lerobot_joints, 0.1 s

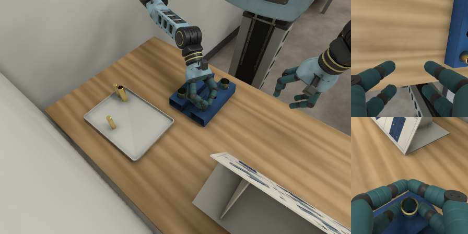R joints 48 35 -72 111 -138 43 -73, 479 53 82, 42 66 -62, 85 -53 0, 0, tips 18 -7 127, 19 4 127, -19 17 130, -19 -17 131. L joints 75 84 -74 130 -80 81 -45, 361 252 157, 0 -26 -97, -1 -97 26, 36, tips 19 27 132, 19 -26 131, -19 -26 131, -19 26 132. Torso joints 680. Base. Camera 840 243 594, -41 -38 -83, -64 77 -3
{"right_j1.pos": 48.2, "right_j2.pos": 34.8, "right_j3.pos": -72.2, "right_j4.pos": 110.8, "right_j5.pos": -137.7, "right_j6.pos": 43.4, "right_j7.pos": -73.0, "right_grip.pos": 0, "right_thumb_x.pos": 18.1, "right_thumb_y.pos": -7.3, "right_thumb_z.pos": 127.3, "right_index_x.pos": 18.6, "right_index_y.pos": 4.1, "right_index_z.pos": 126.5, "right_middle_x.pos": -18.6, "right_middle_y.pos": 16.8, "right_middle_z.pos": 130.5, "right_ring_x.pos": -18.6, "right_ring_y.pos": -16.9, "right_ring_z.pos": 130.5, "left_j1.pos": 74.7, "left_j2.pos": 84.0, "left_j3.pos": -73.7, "left_j4.pos": 129.9, "left_j5.pos": -80.1, "left_j6.pos": 81.1, "left_j7.pos": -45.3, "left_grip.pos": 33, "left_thumb_x.pos": 18.6, "left_thumb_y.pos": 26.6, "left_thumb_z.pos": 131.6, "left_index_x.pos": 18.6, "left_index_y.pos": -26.0, "left_index_z.pos": 131.0, "left_middle_x.pos": -18.6, "left_middle_y.pos": -25.8, "left_middle_z.pos": 131.2, "left_ring_x.pos": -18.6, "left_ring_y.pos": 25.7, "left_ring_z.pos": 131.6, "t1.pos": 679.9, "forward.pos": 0.0, "left.pos": 0.0, "turn_left.pos": 0.0}

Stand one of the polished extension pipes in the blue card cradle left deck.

{"right_j1.pos": 48.2, "right_j2.pos": 34.8, "right_j3.pos": -72.2, "right_j4.pos": 110.8, "right_j5.pos": -137.7, "right_j6.pos": 43.4, "right_j7.pos": -73.0, "right_grip.pos": 0, "right_thumb_x.pos": 18.1, "right_thumb_y.pos": -4.3, "right_thumb_z.pos": 126.3, "right_index_x.pos": 18.6, "right_index_y.pos": -1.9, "right_index_z.pos": 123.5, "right_middle_x.pos": -18.6, "right_middle_y.pos": -1.2, "right_middle_z.pos": 122.5, "right_ring_x.pos": -18.6, "right_ring_y.pos": 2.1, "right_ring_z.pos": 122.5, "left_j1.pos": 74.7, "left_j2.pos": 84.0, "left_j3.pos": -73.6, "left_j4.pos": 129.9, "left_j5.pos": -80.0, "left_j6.pos": 81.2, "left_j7.pos": -45.4, "left_grip.pos": 33, "left_thumb_x.pos": 18.6, "left_thumb_y.pos": 26.6, "left_thumb_z.pos": 131.6, "left_index_x.pos": 18.6, "left_index_y.pos": -25.6, "left_index_z.pos": 131.2, "left_middle_x.pos": -18.6, "left_middle_y.pos": -25.9, "left_middle_z.pos": 130.6, "left_ring_x.pos": -18.6, "left_ring_y.pos": 25.6, "left_ring_z.pos": 131.7, "t1.pos": 679.9, "forward.pos": 0.0, "left.pos": 0.1, "turn_left.pos": 0.0}
